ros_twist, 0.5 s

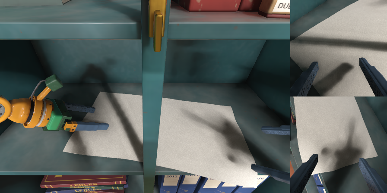R 319 -256 69, 63 37 -68, 76 -50 42, 80. L 451 147 26, 50 -60 -63, -77 -64 0, 80. Head 0 38. Camera 138 0 351, 79 0 -61, 0 -100 0

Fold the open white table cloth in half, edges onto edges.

right_twist: {linear: {x: -0.042, y: -0.019, z: 0.011}, angular: {x: -0.35, y: -0.33, z: 0.48}}
right_gripper: {position: 0.080}
left_twist: {linear: {x: 0.000, y: 0.000, z: 0.000}, angular: {x: 0.00, y: 0.00, z: 0.00}}
left_gripper: {position: 0.080}
head: {pan: 0.00, tilt: 0.00}
